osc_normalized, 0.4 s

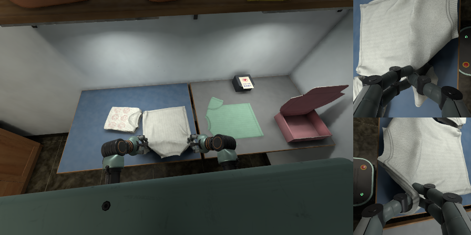R 355 -111 902, 34 44 -83, 93 0 37, 0, tips 0 -2 141, 12 7 145, -12 9 145. L 381 140 898, 35 -32 -88, -93 1 -37, 0, tips 0 3 142, 12 -6 145, -12 -7 145. Base. Camera 117 -7 1630, 49 -5 -87, -11 -99 0

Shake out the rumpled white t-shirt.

[-0.024, 0.014, -0.081, 0.002, 0.015, -0.007, 1.00, 0.000, 0.000, 0.000, 0.000, 0.000, 0.000, 0.000, 0.000, 0.000, -0.012, 0.034, -0.074, 0.009, 0.016, -0.001, 1.00, 0.000, 0.000, 0.000, 0.000, 0.000, 0.000, 0.000, 0.000, 0.000, 0.000, 0.000, 0.000]
